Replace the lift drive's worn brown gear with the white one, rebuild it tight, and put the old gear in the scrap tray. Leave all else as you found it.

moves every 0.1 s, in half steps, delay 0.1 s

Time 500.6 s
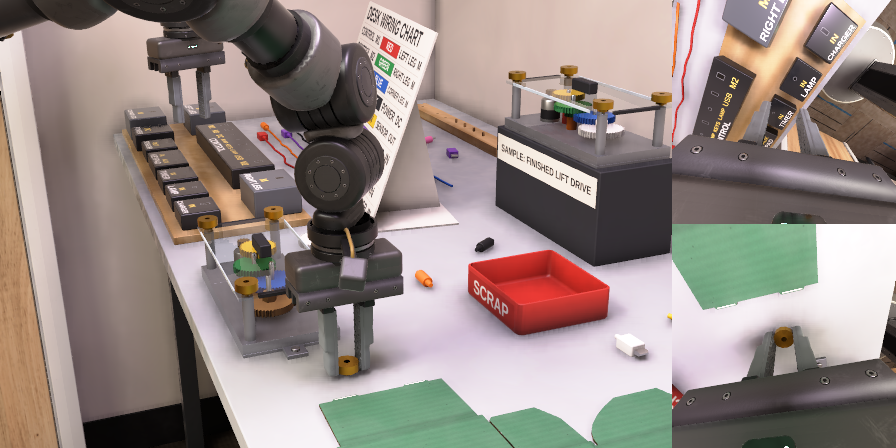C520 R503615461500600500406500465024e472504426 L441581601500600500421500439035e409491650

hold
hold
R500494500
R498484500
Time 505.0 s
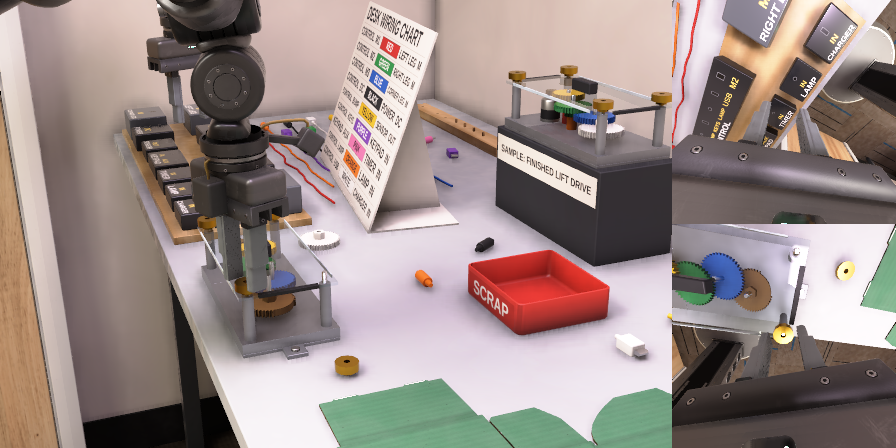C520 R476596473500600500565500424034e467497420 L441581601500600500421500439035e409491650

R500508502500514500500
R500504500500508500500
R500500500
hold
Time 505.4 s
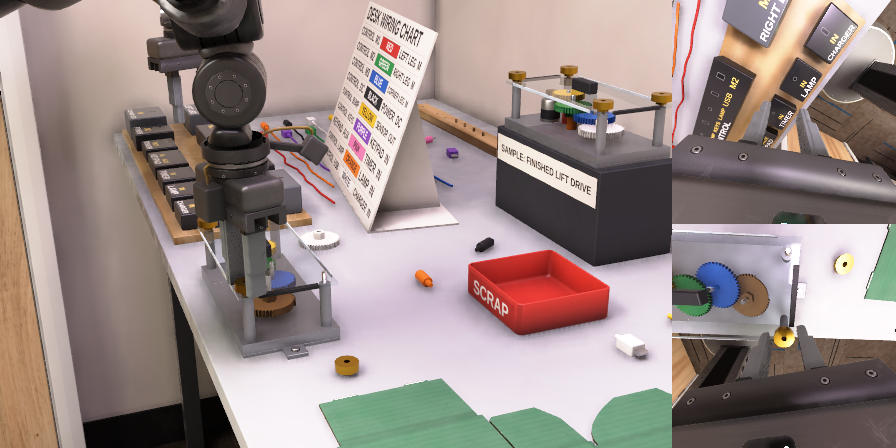C520 R476597474500600500558500418034e467498421 L441581601500600500421500439035e409491650

hold
R500500500500500500495
hold
hold
R500500500500500500495
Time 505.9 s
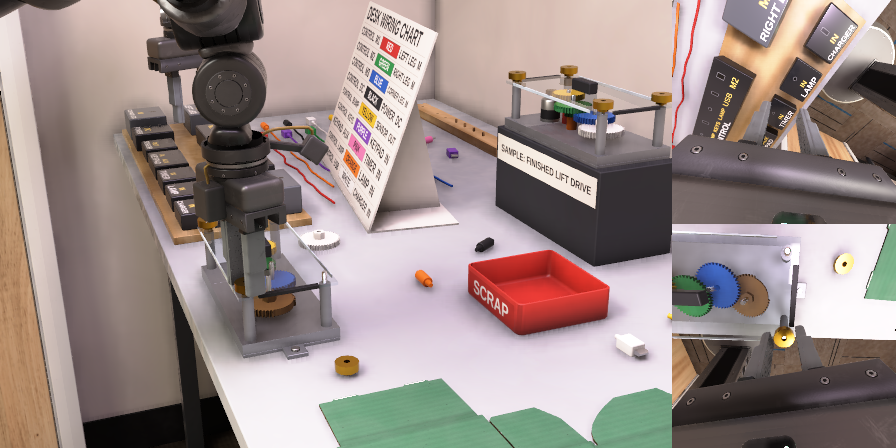C520 R476597474500600500558500418029e467498421 L441581601500600500421500439035e409491650

hold
R500498500500500500495
hold
R500498500500500500495
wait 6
R500496500500478500500
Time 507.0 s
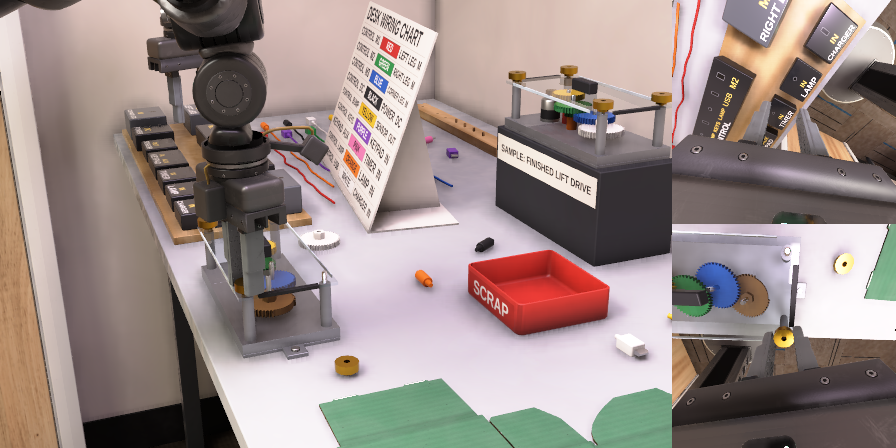C520 R476597474500600500558500418024e467498421 L441581601500600500421500439035e409491650

R500496500500452500500
R500496500500422500500e498500498
R500496500500400500505e498502498
R500496500500390500500e498500500
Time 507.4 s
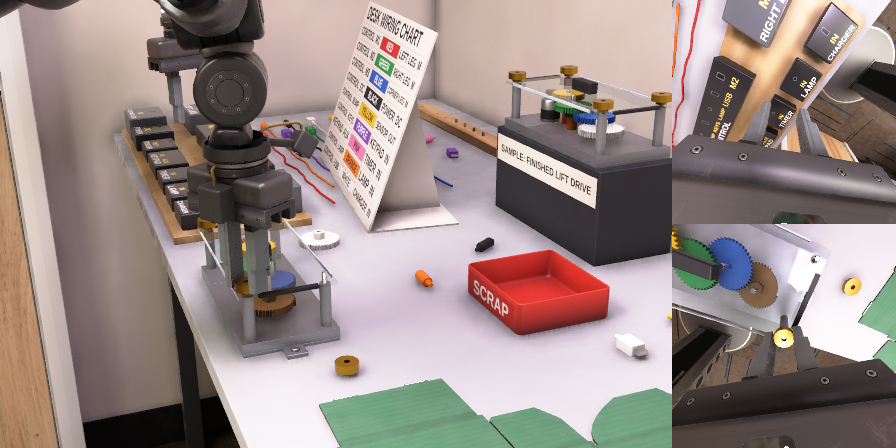C520 R476597474500600500585500447024e467498421 L441581601500600500421500439035e409491650

R500496500500386500500e500498500
R502496500500386500500e500496500
R502494500500386500500e498496500
R502494500500386500500e498496500
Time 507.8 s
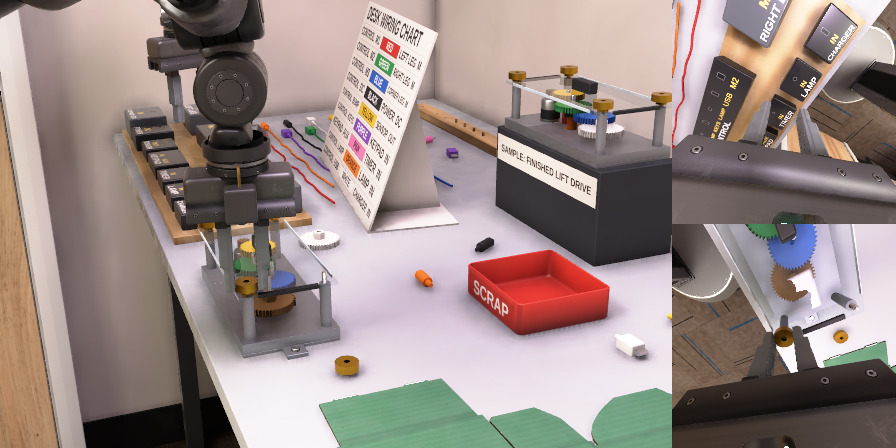C520 R476597474500600500597500525024e467498421 L441581601500600500421500439035e409491650

R502494500500386500500e498496500
R502496500500388500500e498496500
R500496500500388498500e498496500
R500496500500388498500e498496498
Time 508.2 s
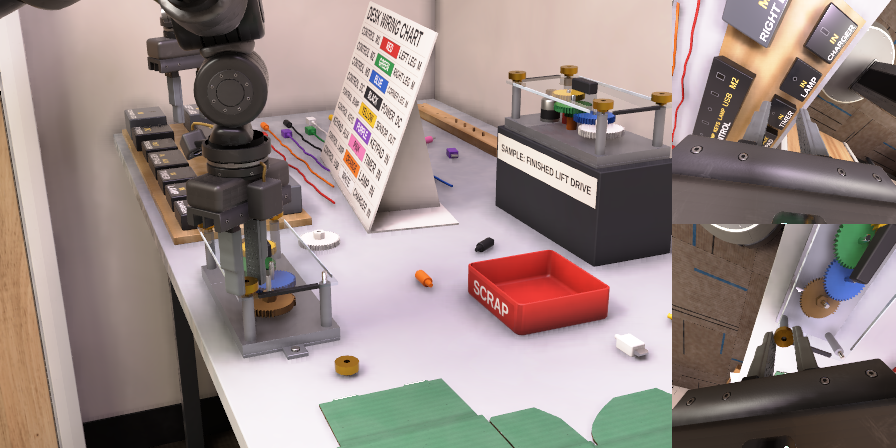C520 R476597474500600500549500587024e467498421 L441581601500600500421500439035e409491650

R500496500500388500500e500496498
R502496500500388500500e498498498
R502494500500388500500e498498498
R502494500500386500500
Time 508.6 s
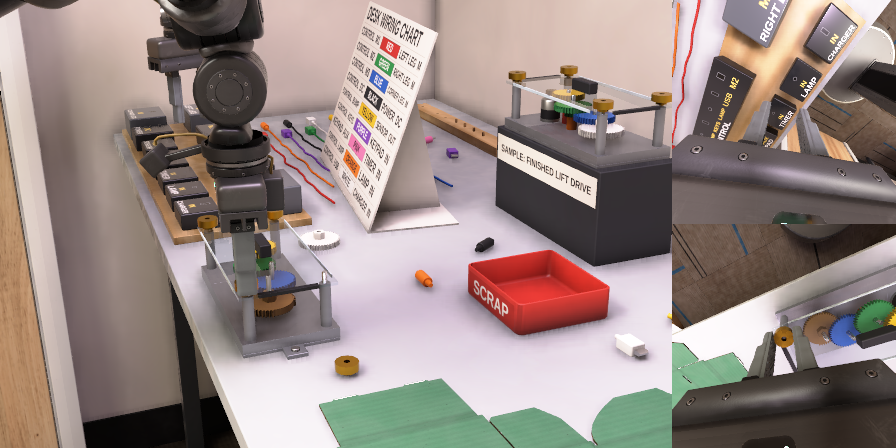C520 R476597474500600500462500593024e467498421 L441581601500600500421500439035e409491650

R500494500500386500500
R500494500500388500500
R500494500500388500500e498498496
R500494500500388500500e500502496
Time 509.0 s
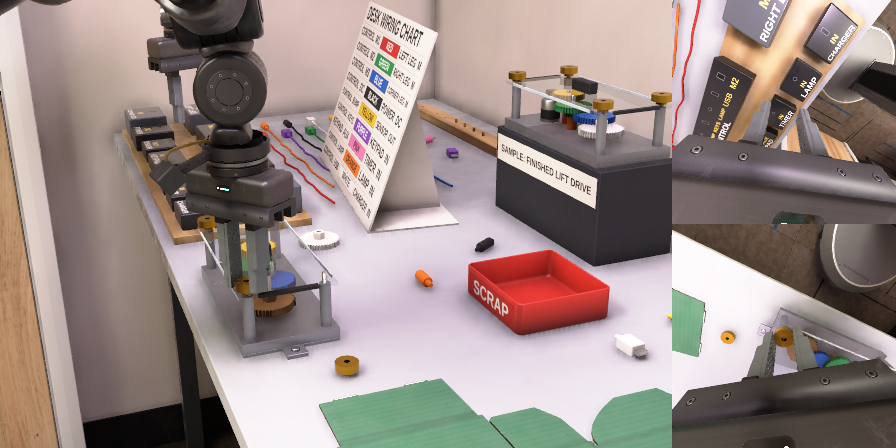C520 R476597474500600500411500545024e467497422 L441581601500600500421500439035e409491650

R500494502500388500500e500500498
R500494502500386500500
R500494500500386500500
R500494500500388500500
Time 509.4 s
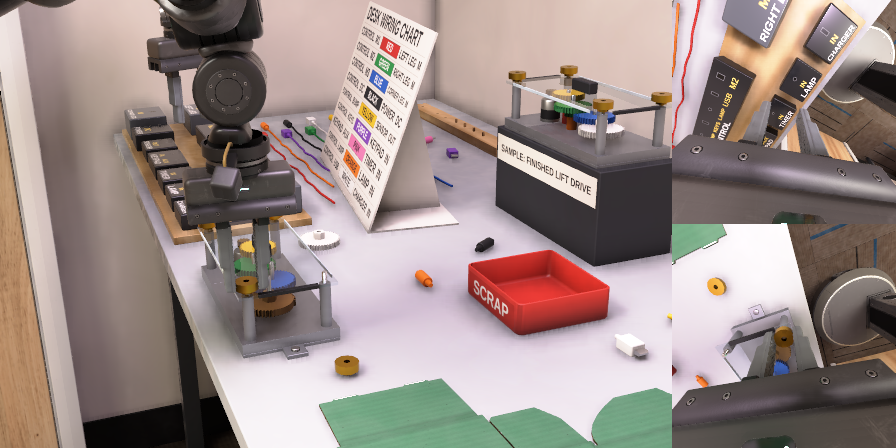C520 R476597474500600500406500467024e467497421 L441581601500600500421500439035e409491650

R500494500500392500500e498498498
R500494500500410500500e500502498
R500494500500434500500
R500494500500462500500
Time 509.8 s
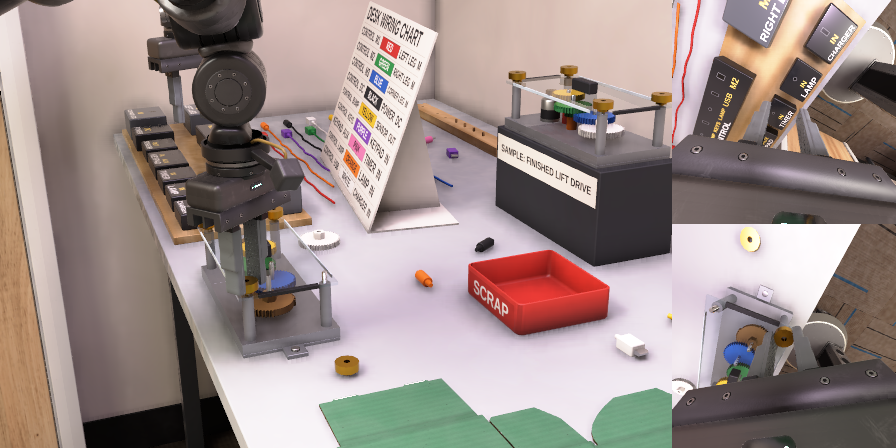C520 R476597474500600500453500412024e467497421 L441581601500600500421500439035e409491650

hold
hold
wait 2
R500500500
hold
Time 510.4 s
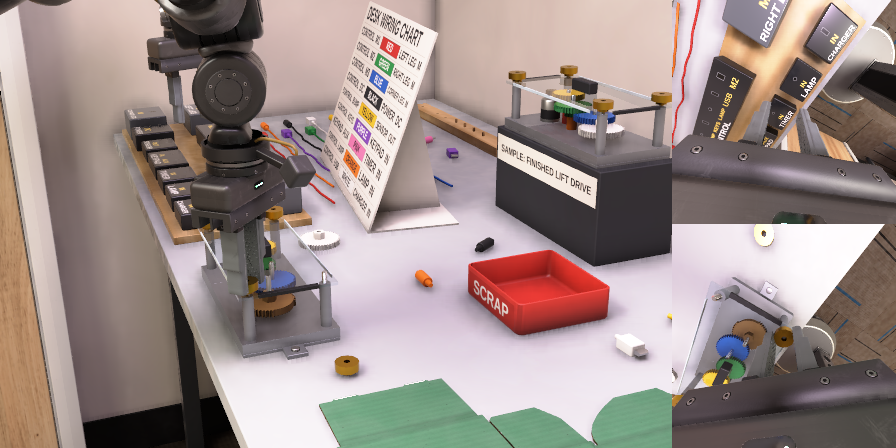C520 R476597474500600500458500409024e467497421 L441581601500600500421500439035e409491650

hold
hold
R498500500500500500514
R498500500500500500509
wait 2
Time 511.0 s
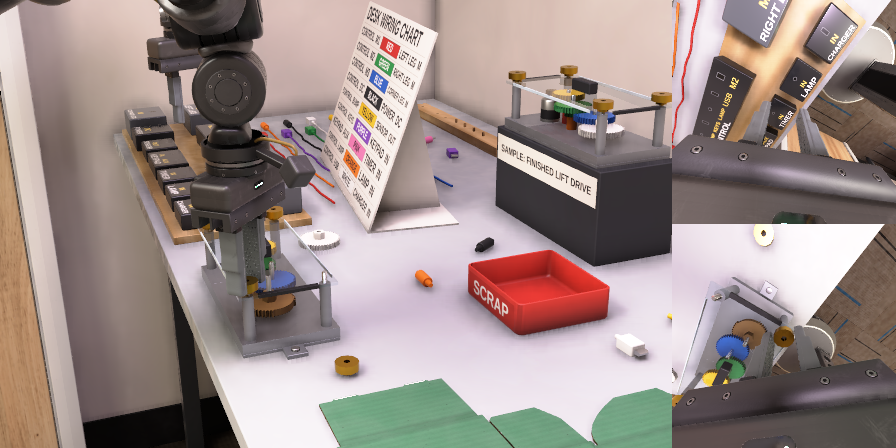C520 R476597474500600500458500409035e467497421 L441581601500600500421500439035e409491650

hold
hold
R500498500500508500500
R502496500500528500500
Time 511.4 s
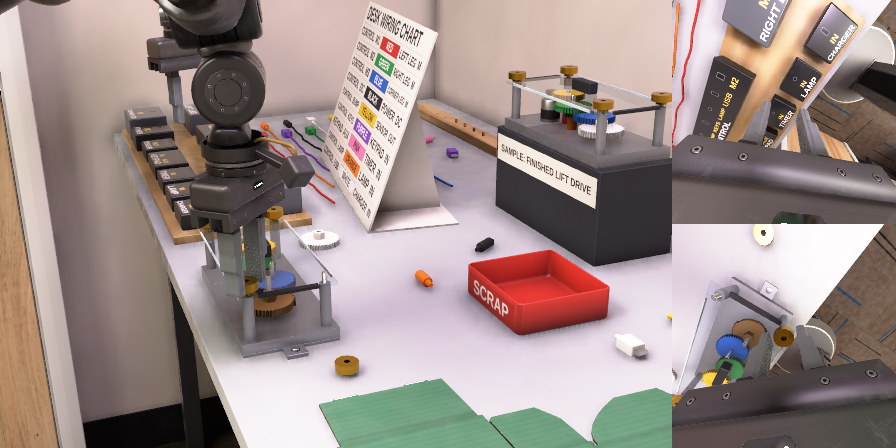C520 R476597474500600500458500409033e467497421 L441581601500600500421500439035e409491650

R502496500500556500500
R500496500500584500500
R500498500500602500500e500502498
R498500500500612500500e502506498
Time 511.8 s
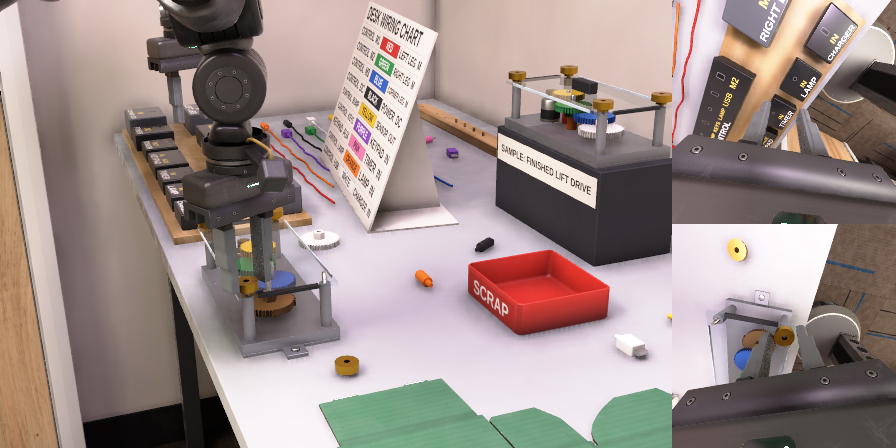C520 R476596474500600500422500437033e467496421 L441581601500600500421500439035e409491650

R498502500500614500500e502506498
R500502500500612500500e500502500
R500500500500614500500e500502498
R500498500500614500500e500500498
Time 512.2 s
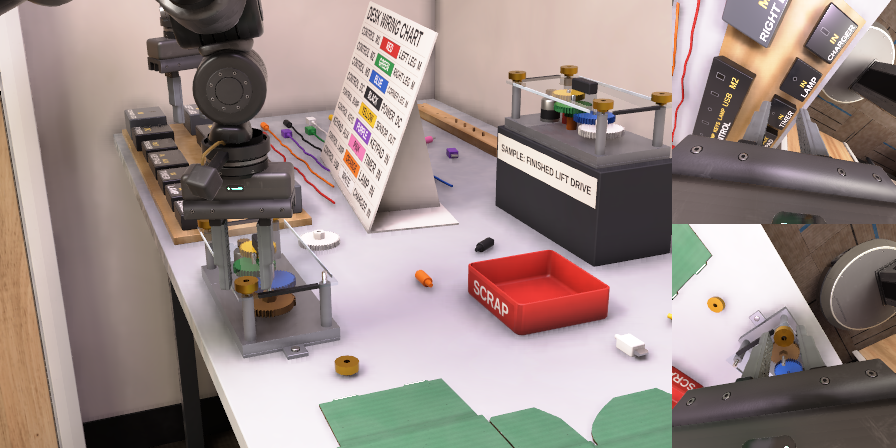C520 R476596474500600500401500513033e467497421 L441581601500600500421500439035e409491650

R500500500500612500500e500500498
R500502498500612500500
R500500500500614500500
R500498500500614500500e502500500
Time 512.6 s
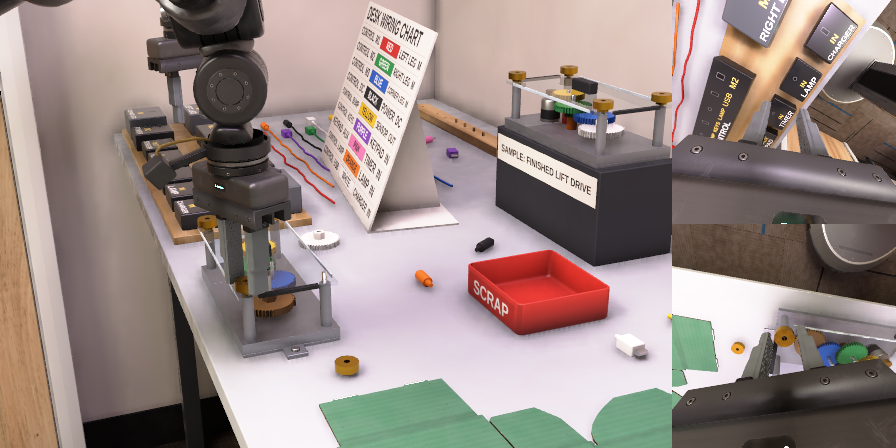C520 R476596473500600500440500580033e467497421 L441581601500600500421500439035e409491650

R500500500500612498500e502504498
R500500500500612498500e502504500
R498500500500612500500e500502500
R500498500500614500500
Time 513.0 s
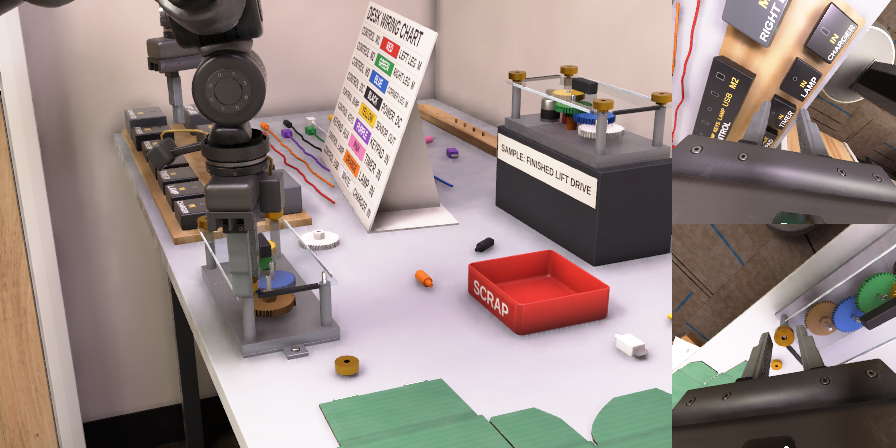C520 R476596474501600500516500599033e467497421 L441581601500600500421500439035e409491650

R500500500500614500500
R500500500500612500500e500502500
R500500500500612500500e500506498
R500500500500612500500e502504498
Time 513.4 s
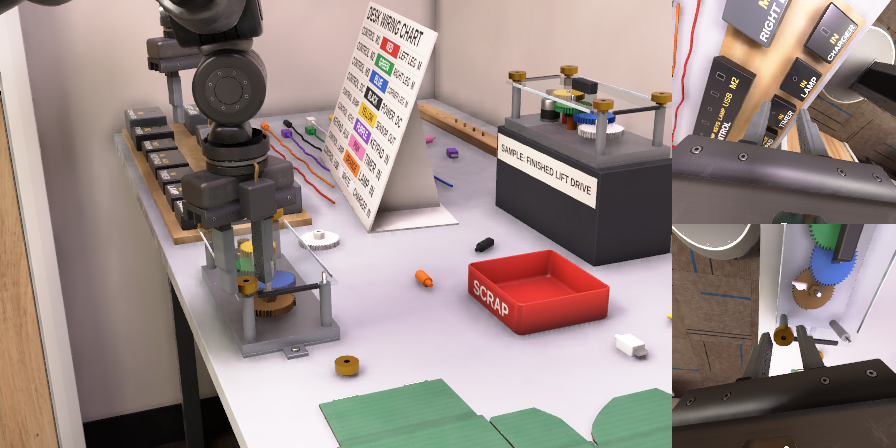C520 R476596474500600500582500557033e467497421 L441581601500600500421500439035e409491650

R500500500500614500500e502502500
R500500500500614500500
R498500500500614500500
R500500500500612500500
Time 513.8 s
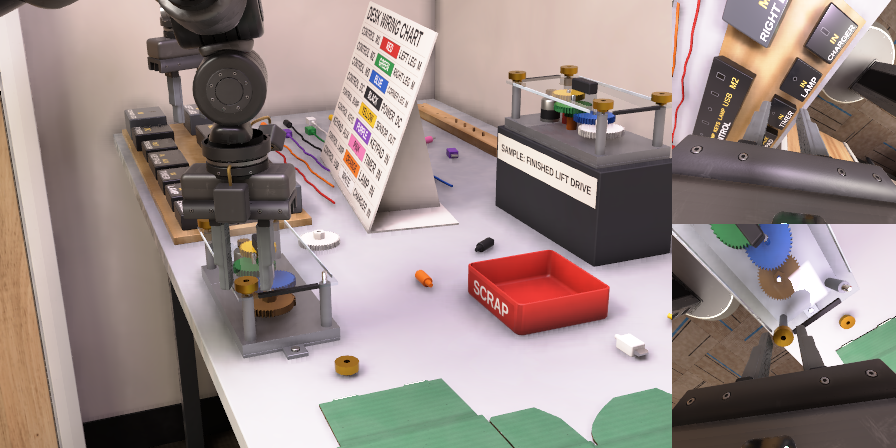C520 R476596473500600499598500479033e467498421 L441581601500600500421500439035e409491650

R500500500500604500500e500504498
R500500500500584500500e500508496
R500500500500558500500e500504496
R500500500500528500500e500500498
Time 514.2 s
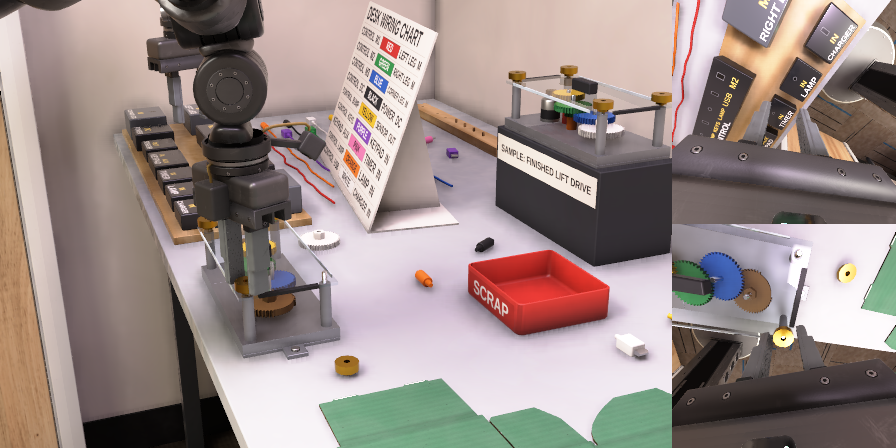C520 R476597473500600499564500423033e467498421 L441581601500600500421500439035e409491650

hold
hold
R500500500500500500496
hold
hold
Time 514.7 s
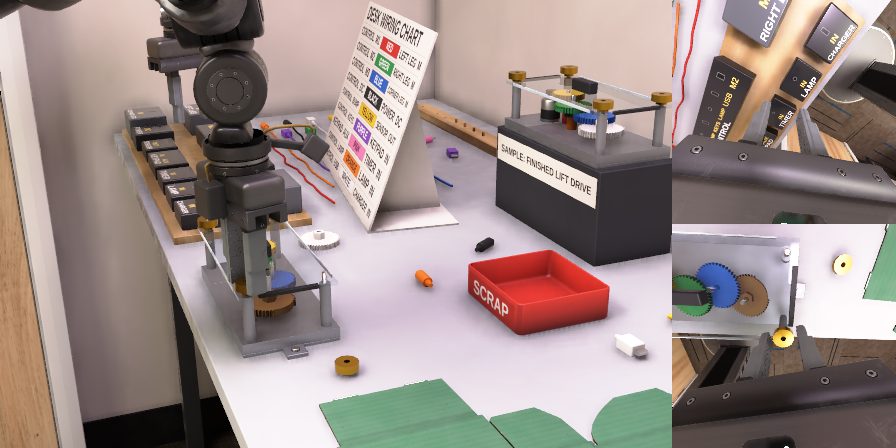C520 R476597473500600499558500419033e467498421 L441581601500600500421500439035e409491650

R498500502500500500496
hold
R500500500500500500496
hold
hold
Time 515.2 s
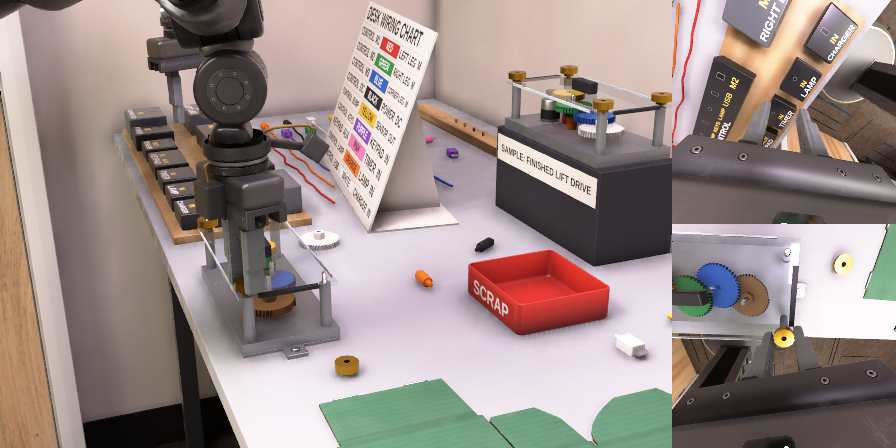C520 R476597474500600499558500418025e467498421 L441581601500600500421500439035e409491650

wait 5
R500502500
hold
hold
R500500500500478500500
R500498500500452500500
R500498500500422500500
R500498498500400500500e500500496
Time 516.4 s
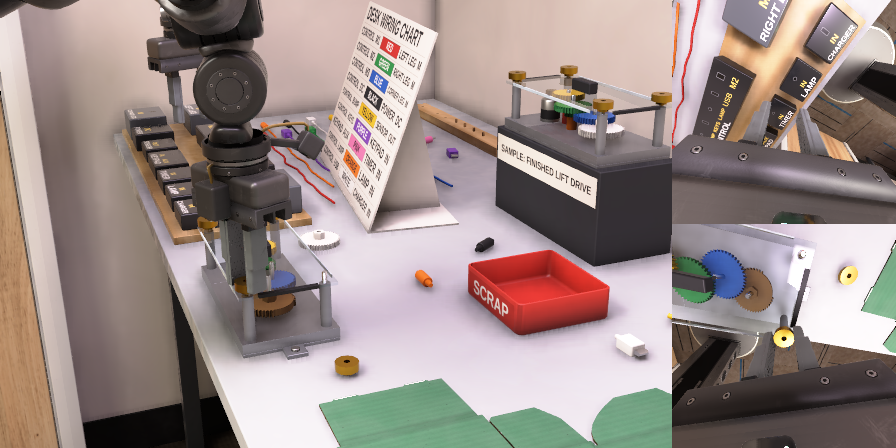C520 R476597474500600499580500440025e467497421 L441581601500600500421500439035e409491650

R500498498500390500500e500502496
R500498498500388500500e500500496
R500498498500388500500e498498500
R500498498500388500500e500498500
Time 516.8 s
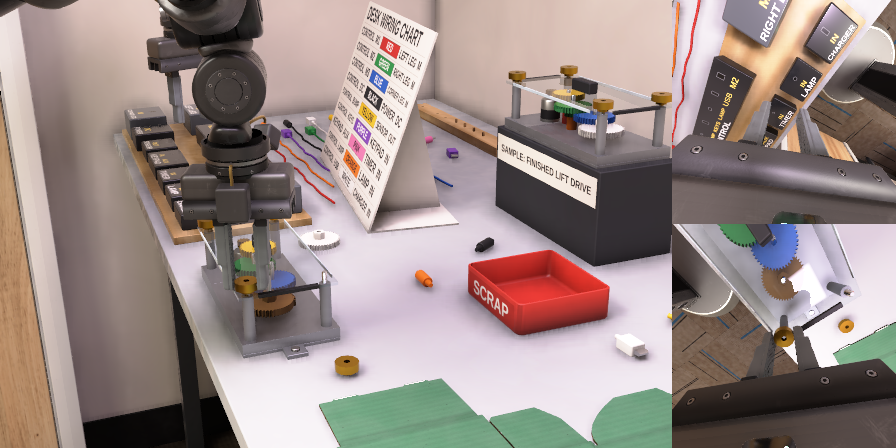C520 R476597474500600500600500505025e467498421 L441581601500600500421500439035e409491650

R500498498500386500500e500498502
R500498498498386500500e500498502
R502498498498388500500e498498502
R502498498500388500500e498498500
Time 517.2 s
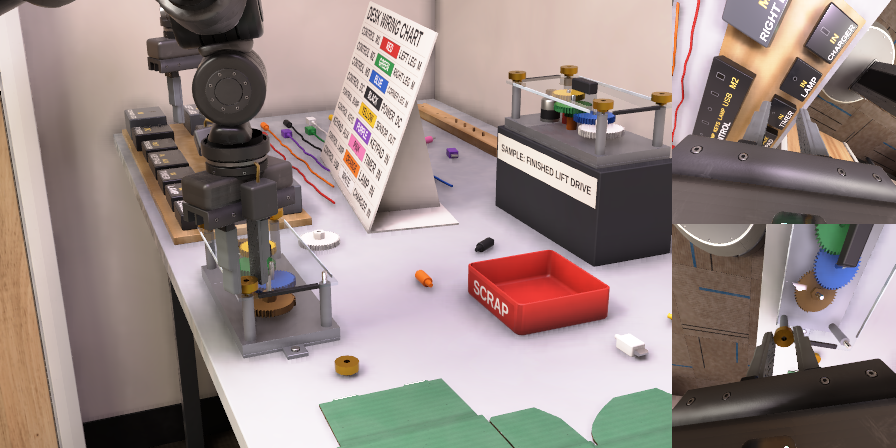C520 R476596474500600500566500576025e467498421 L441581601500600500421500439035e410491650

R502498500500386500500e500496500
R502498500500388500500e500498502
R502498500500388500500e498498500
R502498500500386498500e498498500
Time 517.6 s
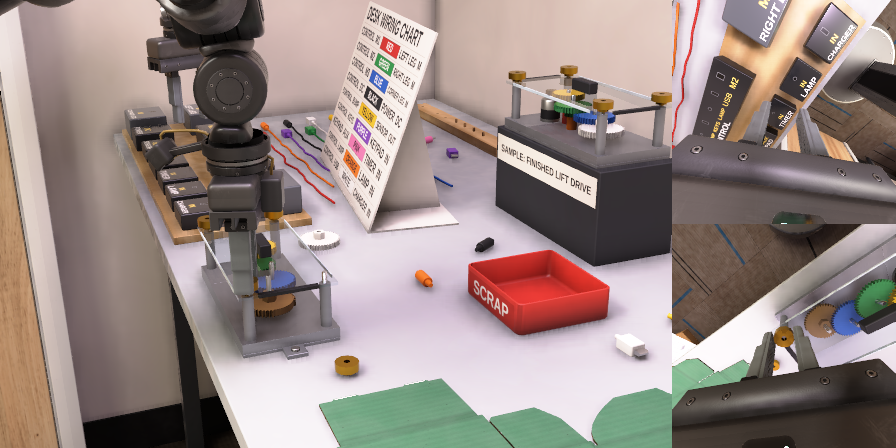C520 R476596474499600500491500600025e467497421 L441581601500600500421500439035e409491650

R502498500500386498500e500498500
R502498500500386500500e500498500
R502498500500388500500e500498500
R502498500500388500500e498498498
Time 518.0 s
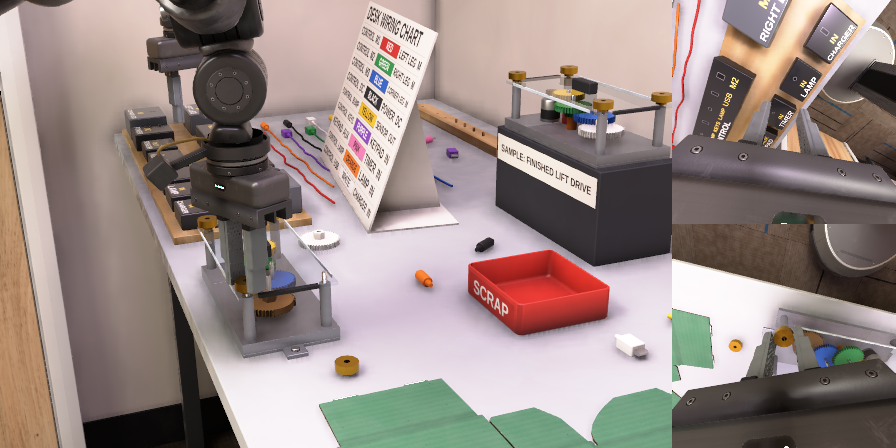C520 R476596474500600500422500562025e467497421 L441581601500600500421500439035e409491650

R502498500500386500500e498498498
R500498500500386500500e498498498
R500498500500388500500e500496498
R502498500500388500500e500496500
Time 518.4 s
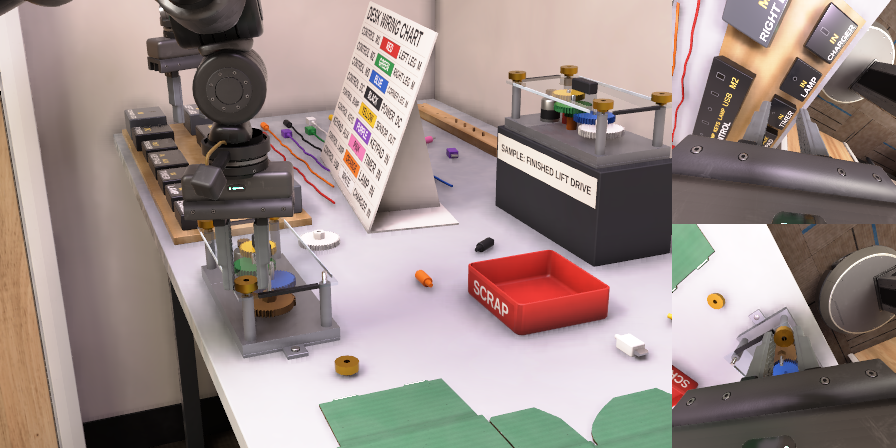C520 R476596474500600500401500487025e467497421 L441581601500600500421500439035e409491650

R502498500500386500500e500498500
R502498500500390500500e498498498
R502498500500410500500e498498500
R502498500500434500500e500498500
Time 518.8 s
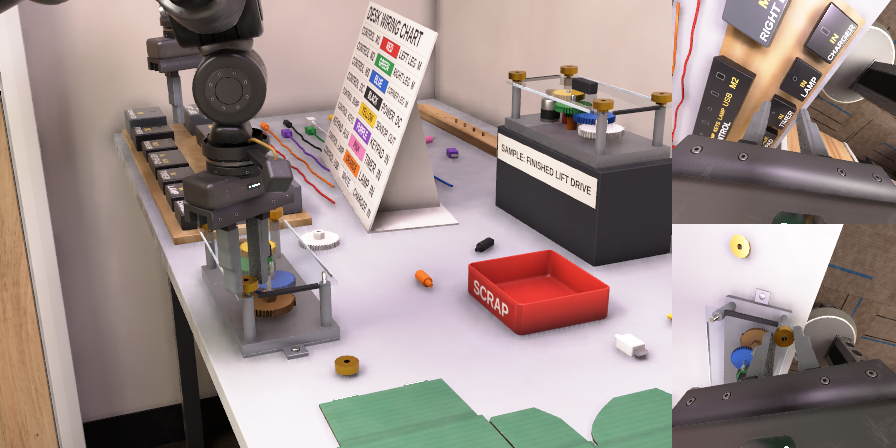C520 R476596474500600500439500421025e467497421 L441581601500600500421500439035e409491650

R502498500500464500500
R502498500500486500500
hold
hold
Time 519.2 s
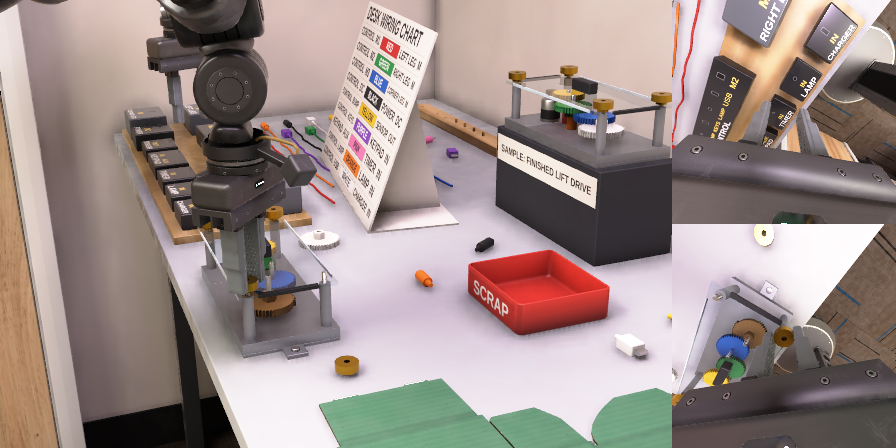C520 R476596474500600500459500409025e467497421 L441581601500600500421500439035e409491650

hold
R502498500500502500515
R502498500500502500507
hold
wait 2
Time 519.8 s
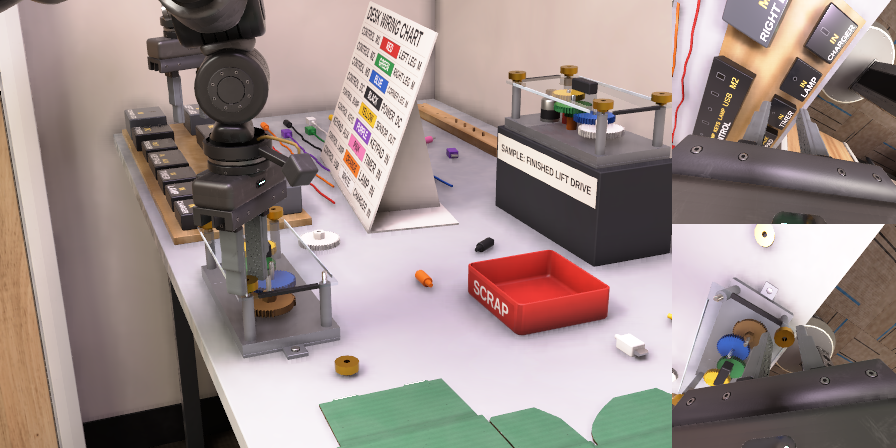C520 R477596474500600500458500409032e467497421 L441581601500600500421500439035e409491650

hold
R498500500500512500500
R498500500500534500500
R500500500500562500500
R500498500500588500500
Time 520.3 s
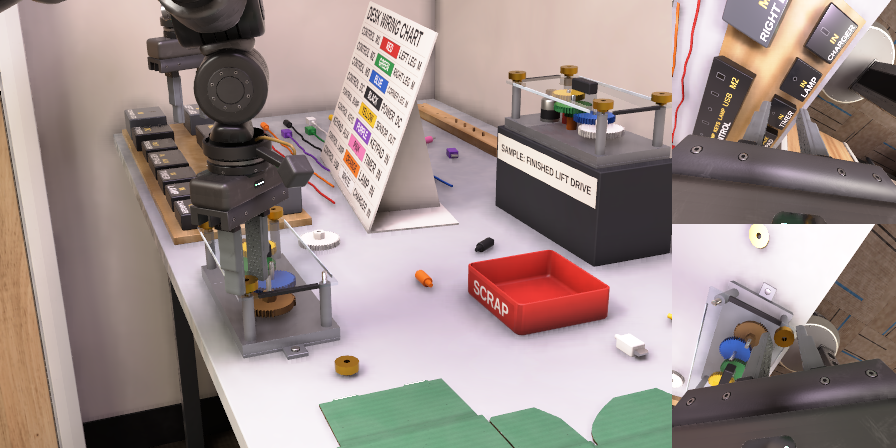C520 R476596474500600500449500414032e467497421 L441581601500600500421500439035e409491650

R500498500500604500500e500504500
R498500500500612500500e502506500
R498502500500614500500e502504500
R500500500500612500500e500502502
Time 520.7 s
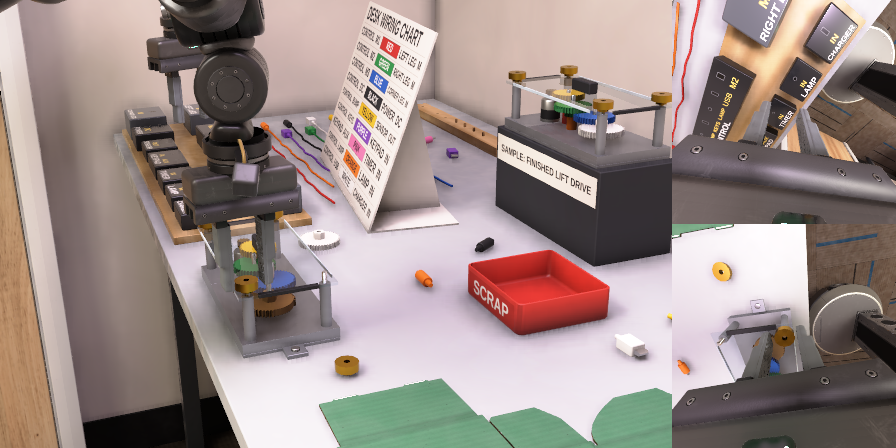C520 R476596474500600500406500467032e467497421 L441581601500600500421500439035e409491650

R500500500500614500500e500502500
R500500500500612500500e500502500
R498500500500612500500e500502500
R500500500500614500500e500502500
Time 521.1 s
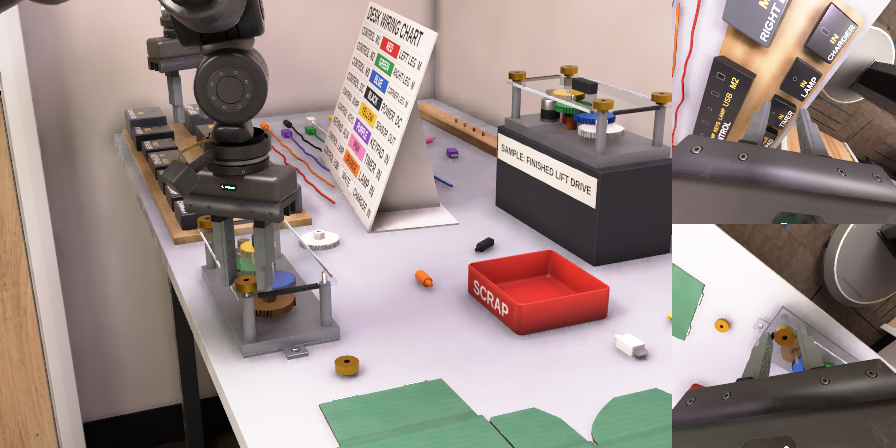C520 R476596474500600500411500545032e467497421 L441581601500600500421500439035e409491650

R500500500500612500500e500502502
R500500500500612500500e502502502
R498500500500612500500e502502502
R500500500500614500500e500502502
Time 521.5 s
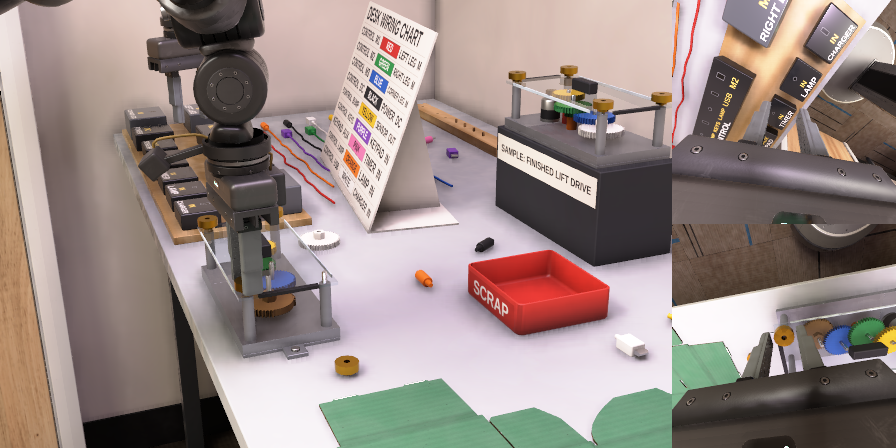C520 R476596474500600500470500595032e467497421 L441581601500600500421500439035e409491650

R500502500500614500500e500502502
R500500500500612500500e500502502
R500500500500612500500e500500502
R498500500500612500500e500502502
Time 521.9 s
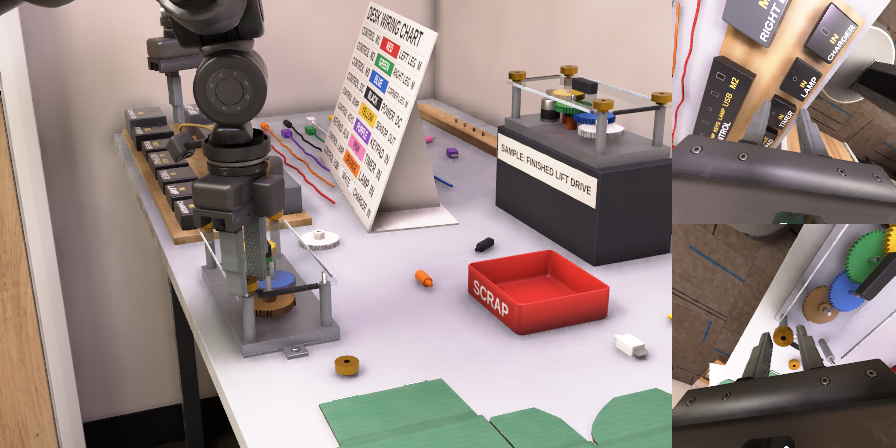C520 R476596474500600500549500587032e467497421 L441581601500600500421500439035e409491650

R500500500500614500500e500502502
R500500500500612500500e502502500
R500500498500614500500e502502500
R500500500500614500500
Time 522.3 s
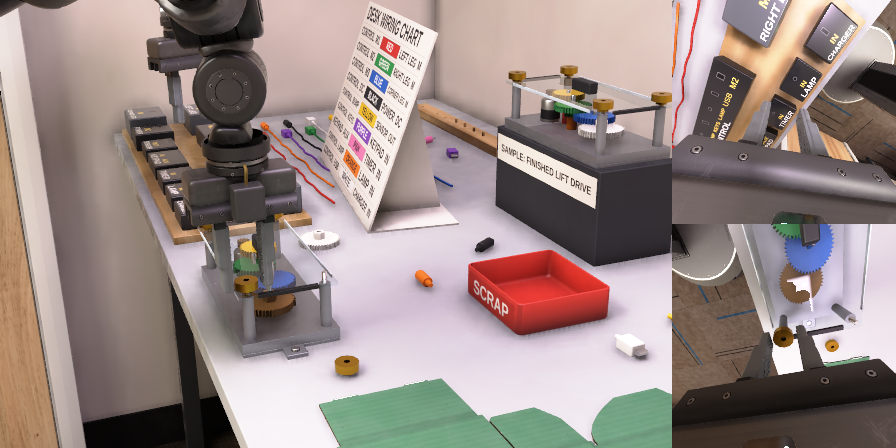C520 R476597474500600500597500526032e467498421 L441581601500600500421500439035e409491650

R500500500500614500500
R500500500500614500500e498502498
R500500500500600500500e500506496
R498500500500580500500
